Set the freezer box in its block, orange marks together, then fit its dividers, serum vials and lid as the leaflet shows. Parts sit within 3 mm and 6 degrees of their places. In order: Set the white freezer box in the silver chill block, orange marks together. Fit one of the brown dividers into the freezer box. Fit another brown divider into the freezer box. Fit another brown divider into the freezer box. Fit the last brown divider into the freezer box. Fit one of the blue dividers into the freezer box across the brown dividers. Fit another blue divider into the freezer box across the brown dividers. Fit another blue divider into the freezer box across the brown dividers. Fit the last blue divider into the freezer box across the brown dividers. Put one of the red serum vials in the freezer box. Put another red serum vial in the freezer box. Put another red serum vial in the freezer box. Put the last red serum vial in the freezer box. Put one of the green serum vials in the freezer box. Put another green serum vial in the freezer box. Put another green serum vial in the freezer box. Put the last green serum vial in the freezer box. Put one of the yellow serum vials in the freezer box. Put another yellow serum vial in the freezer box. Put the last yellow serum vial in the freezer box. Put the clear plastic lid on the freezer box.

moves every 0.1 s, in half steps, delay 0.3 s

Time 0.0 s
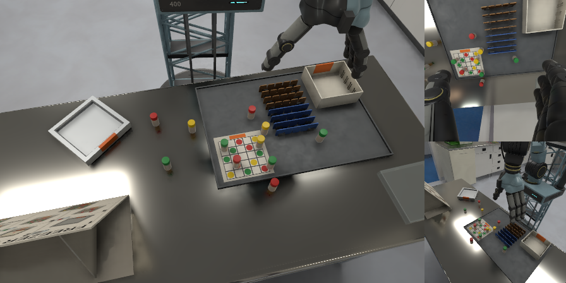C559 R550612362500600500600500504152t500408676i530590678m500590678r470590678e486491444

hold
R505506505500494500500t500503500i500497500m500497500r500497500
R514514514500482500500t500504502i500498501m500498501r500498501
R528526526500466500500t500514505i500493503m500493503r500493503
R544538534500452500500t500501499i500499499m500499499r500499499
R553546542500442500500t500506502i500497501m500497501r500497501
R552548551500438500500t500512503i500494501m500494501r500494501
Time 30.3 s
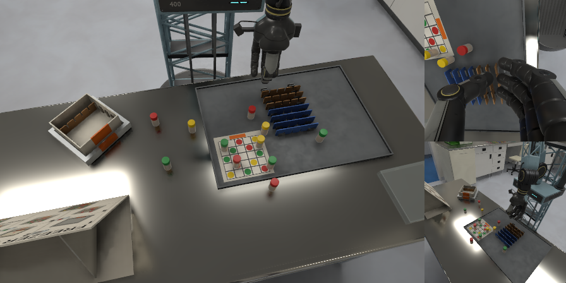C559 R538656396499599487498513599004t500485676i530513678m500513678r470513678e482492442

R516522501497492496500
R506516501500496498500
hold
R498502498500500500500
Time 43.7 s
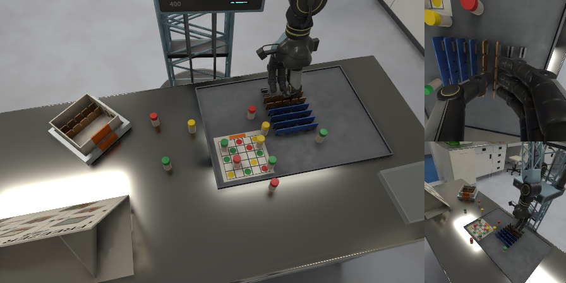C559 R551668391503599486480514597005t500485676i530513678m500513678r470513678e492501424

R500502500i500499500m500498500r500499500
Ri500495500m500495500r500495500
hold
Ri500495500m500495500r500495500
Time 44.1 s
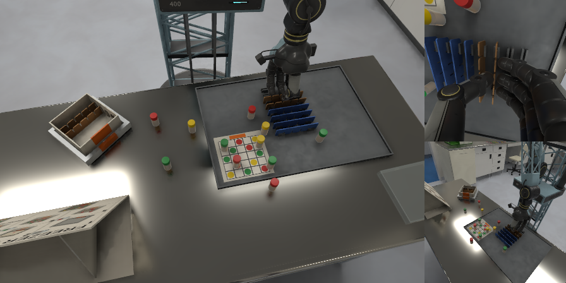C559 R551671392503599486479515597004t500486676i530513678m500513678r470513678e495503422

Rt500501500i500501500m500500499r500501500
R499500496509500503500t500505498i500499499m500498499r500499499
R501498494519500505500t500509496i500497498m500497498r500497498
R501494494525500504500t500511496i500495498m500495498r500495498
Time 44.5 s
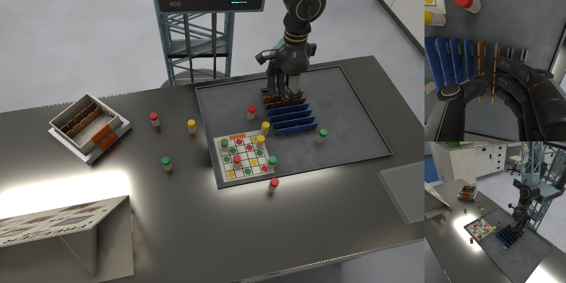C559 R551671392503599486479515597000t500485676i530509678m500509678r470509678e495503422

R501488494523500505500m500494498
R501478496514500502500i500495498
R502462498i500494498r500495498
R494432501502504500500
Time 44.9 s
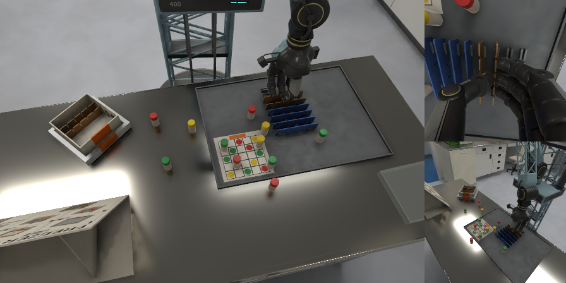C559 R551671391500600496479504598000t500488675i530510678m500509678r470509678e487507415

R482412499502510500500
R440428489502528502500
R398458481500550502500
R372482473500562502500
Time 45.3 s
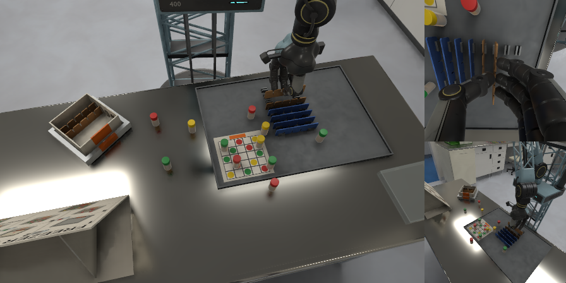C559 R551662391499600503480497598000t500488675i530509678m500509678r470509678e480506416

R366492470502566502500
R364498469502566502500
R364502471502566502500
R366504470500564502500
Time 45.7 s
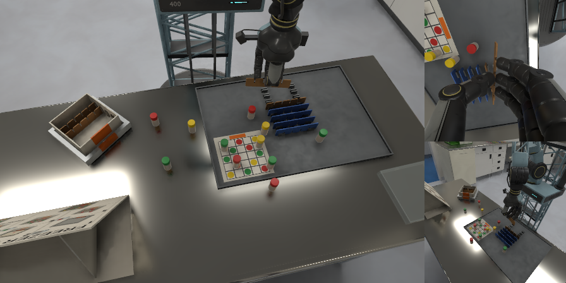C559 R533651387500600503512497599000t500488675i530509678m500509678r470509678e470497432

R367502466501564504500
R370498470503566504500
R371494476502566502500
R367494478500564502500
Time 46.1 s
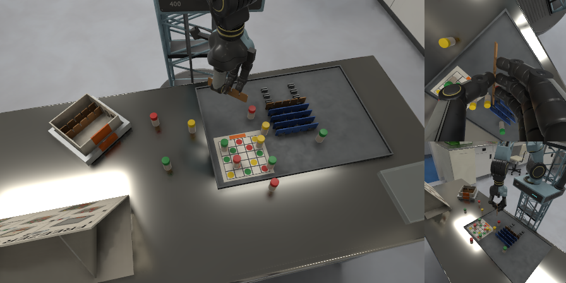C559 R504651380501600504557496582000t500488675i530509678m500509678r470509678e462494440

R363492475500564502500
R366496474502566502500
R373498475502566502500
R376500473500564502500
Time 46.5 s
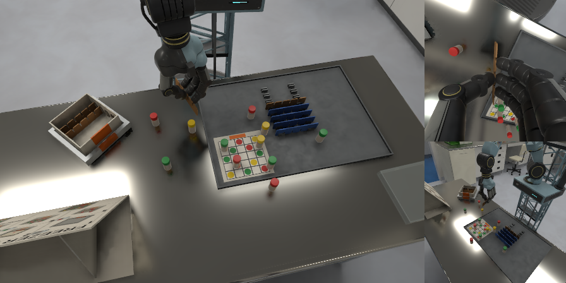C559 R476650374503600505589495545000t500488675i530509678m500509678r470509678e455493444

R374500471500564502500
R368500472502564502500
R366500472502562502500
R389502477500554502500e457522486
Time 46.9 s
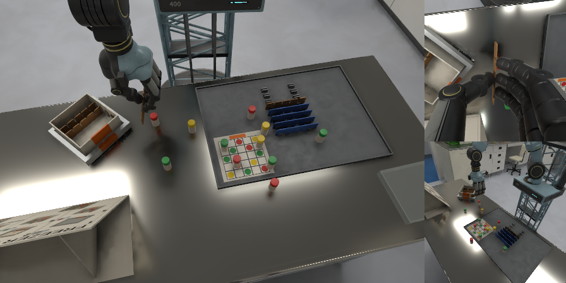C559 R448650368505600504600495498000t500488675i530509678m500509678r470509678e447495444

R418508482500544502500e466520487
R446512488500530500500e478516487
R462514492498520500500
R477516497498512502500
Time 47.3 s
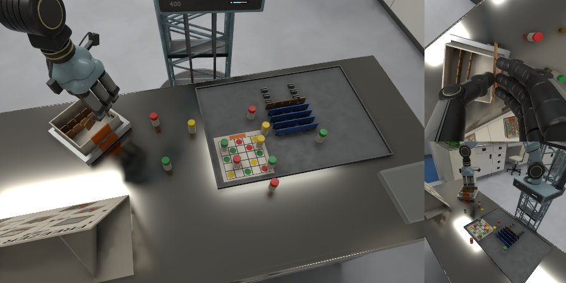C559 R421650362507600503589495454000t500488675i530509678m500509678r470509678e438500440

R488514500
R498510500
R500504500
hold
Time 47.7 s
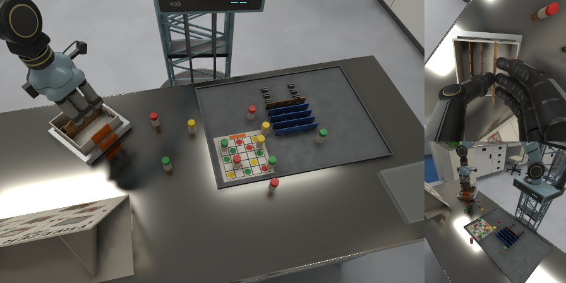C559 R412653360507600501579495439000t500488675i530509678m500509678r470509678e434503438

hold
hold
R500502500
R500504500500502500500
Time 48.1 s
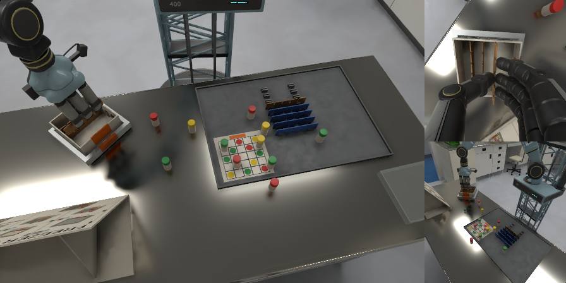C559 R411654360507600501579495439000t500488675i530509678m500509678r470509678e433504437

R500508500
R502512500
R500510498
R497506496
R496504499
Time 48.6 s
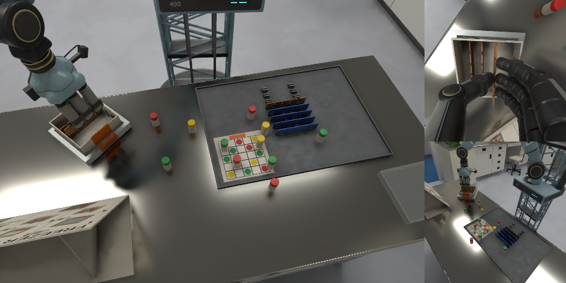C559 R411656360507600501579495439000t500488675i530509678m500509678r470509678e433504437

R498506500
R500510502498500500500
R502512502494500503500
R503512504493500505500
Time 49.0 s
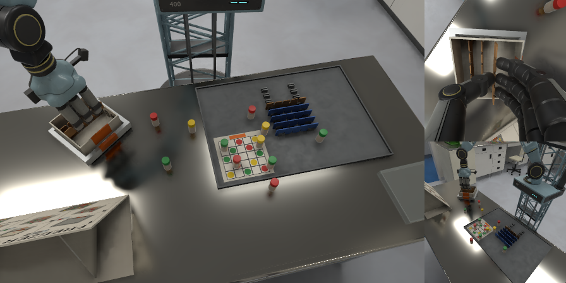C559 R411657360507600501579495439000t500488675i530509678m500509678r470509678e432505436

R503510504495500505500
R500510502
R498510502498500500500
R500512502
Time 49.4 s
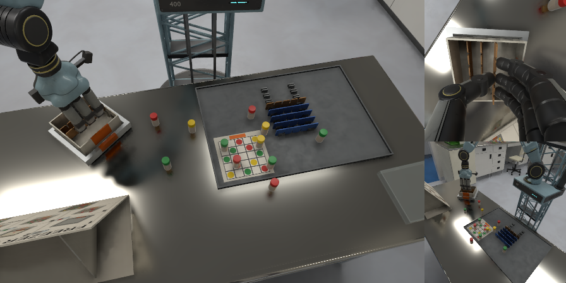C559 R411660360505600498579495439000t500488675i530509678m500509678r470509678e433505436

R500510502500500498500
R500510500500500498500
R498510500
R500512500
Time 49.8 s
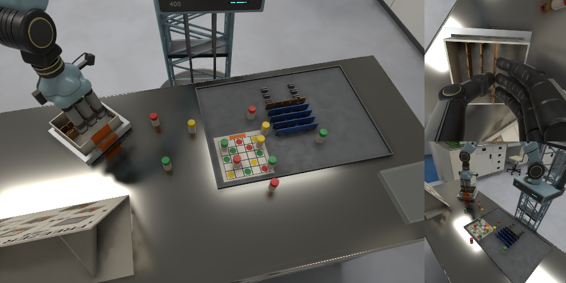C559 R411662361504600496579494439000t500488675i530509678m500509678r470509678e432505435

R500512500498500498500
R500512502
R500508502
R500504500
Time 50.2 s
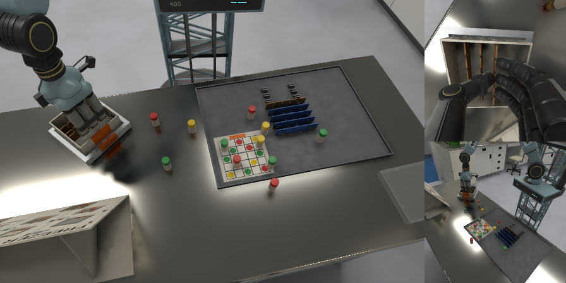C559 R411664360505600496579494439000t500488675i530509678m500509678r470509678e431507434

hold
hold
hold
hold
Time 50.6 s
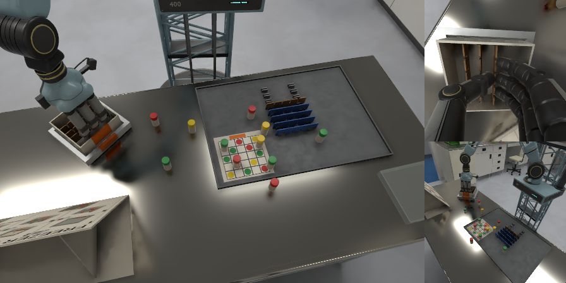C559 R411666361506600495579493439000t500488675i530509678m500509678r470509678e429507434

hold
R502500498t500505498i500497499m500496499r500496499
R504500497t500501500i500499500m500499500r500499500
Rt500499500i500501500m500501500r500501500
